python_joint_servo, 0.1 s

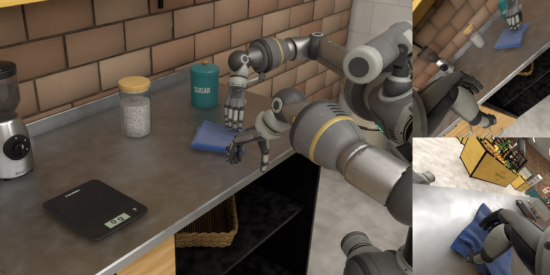R joints -36 101 68 108 122 -66 -56, 588 -306 440, -1 -3 -100, 21 98 -3, 58, tips 13 4 105, 18 74 105, 4 74 105, -11 75 102, -23 75 92. L joints 136 57 -86 121 91 -64 22, 620 119 538, 0 0 -100, -71 71 0, 57, tips 13 -5 104, 17 -75 106, 3 -74 106, -11 -75 102, -24 -77 91. Torso joints 124. Camera 794 1092 1093, -6 -89 -45, -100 7 1
right.servo_j([-0.632, 1.760, 1.186, 1.891, 2.127, -1.151, -0.982])
right.gripper.move(0.058)
right.move_thumb(0.013, 0.004, 0.105)
right.move_index(0.018, 0.074, 0.105)
right.move_middle(0.004, 0.074, 0.105)
right.move_ring(-0.011, 0.075, 0.102)
right.move_little(-0.023, 0.075, 0.092)
left.servo_j([2.377, 1.003, -1.506, 2.117, 1.588, -1.121, 0.387])
left.gripper.move(0.057)
left.move_thumb(0.013, -0.005, 0.104)
left.move_index(0.017, -0.075, 0.106)
left.move_middle(0.003, -0.074, 0.106)
left.move_ring(-0.011, -0.075, 0.102)
left.move_little(-0.024, -0.077, 0.091)
torso.move(0.124)

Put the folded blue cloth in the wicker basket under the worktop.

right.servo_j([-0.648, 1.823, 1.245, 1.881, 2.116, -1.169, -0.905])
right.move_thumb(0.013, 0.005, 0.104)
right.move_index(0.018, 0.075, 0.105)
right.move_middle(0.004, 0.075, 0.105)
right.move_ring(-0.011, 0.074, 0.103)
right.move_little(-0.023, 0.076, 0.091)
left.servo_j([2.371, 1.002, -1.509, 2.113, 1.586, -1.117, 0.384])
left.gripper.move(0.058)
left.move_index(0.018, -0.075, 0.105)
torso.move(0.125)
